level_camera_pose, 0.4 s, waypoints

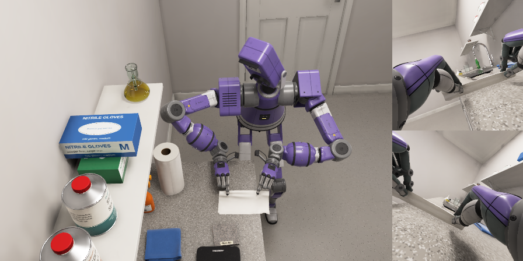R 39 1303 986, 6 66 -75, -3 -75 -66, 0, tips 15 38 126, 17 52 126, 6 45 63, -10 43 56. L 178 1302 981, -44 60 -67, 3 75 66, 0, tips 14 -39 126, 17 -52 126, 7 -44 67, -10 -41 60. Camera 1342, -5 68 73, 100 7 0
R510826497506566425497425434000t500500500i500500500m500500500r500500500 L544826495456560433503575566000t500500500i500500500m500500500r500500500

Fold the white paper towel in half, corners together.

R510829499507570429497429430000t501516495i502487495 L545829498457565437503571571000t501487496i501510497
